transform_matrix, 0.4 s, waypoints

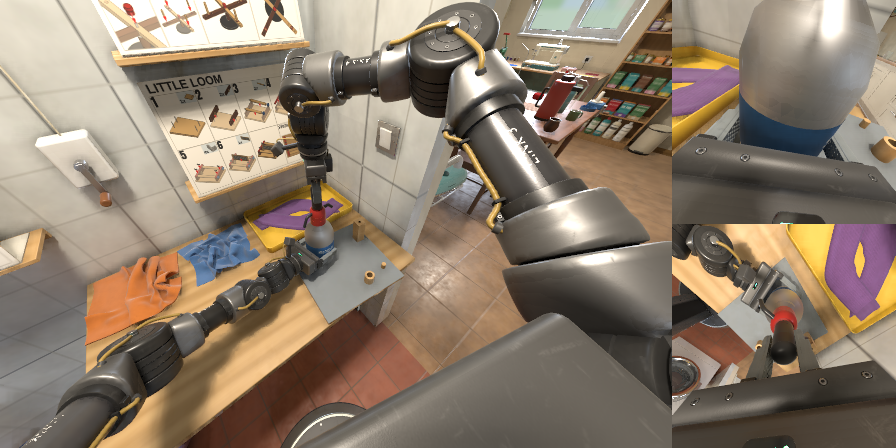R 609 -164 288, 0 0 -100, 98 -20 0, 29. L 615 -175 65, 46 -87 -17, -89 -46 0, 92. Base. Head -22 45. Camera 125 -30 668, 66 -26 -70, -37 -93 0
right matrix: 0.202 0.979 0.004 0.609 0.979 -0.202 -0.001 -0.164 0.000 0.004 -1.000 0.288; gripper: 0.029
left matrix: 0.079 -0.886 0.457 0.615 -0.149 -0.464 -0.873 -0.175 0.986 0.001 -0.168 0.065; gripper: 0.092
base: 0.000 0.000 0.000
head: -0.379 0.781

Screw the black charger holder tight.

right matrix: 0.319 0.948 0.004 0.610 0.948 -0.319 -0.001 -0.165 0.000 0.004 -1.000 0.286; gripper: 0.025
left matrix: 0.081 -0.886 0.457 0.616 -0.159 -0.464 -0.872 -0.175 0.984 -0.002 -0.179 0.064; gripper: 0.080
head: -0.381 0.780
